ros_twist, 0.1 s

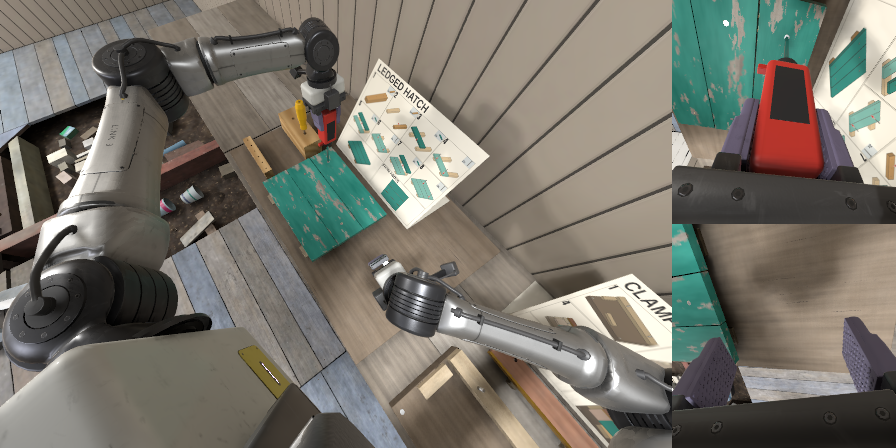R 338 -5 192, 25 19 -95, -24 -94 -25, 94. L 561 384 248, -4 -13 -99, 97 -25 -1, 42. Base. Head 41 68. Camera 204 38 708, 29 25 -93, 66 -75 0

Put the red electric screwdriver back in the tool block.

right_twist: {linear: {x: 0.000, y: 0.000, z: 0.000}, angular: {x: 0.00, y: 0.00, z: 0.00}}
right_gripper: {position: 0.094}
left_twist: {linear: {x: -0.002, y: 0.001, z: 0.106}, angular: {x: 0.00, y: 0.00, z: 0.00}}
left_gripper: {position: 0.031}
cmd_vel: {linear: {x: 0.000, y: 0.000}, angular: {z: 0.00}}
head: {pan: 0.00, tilt: 0.00}
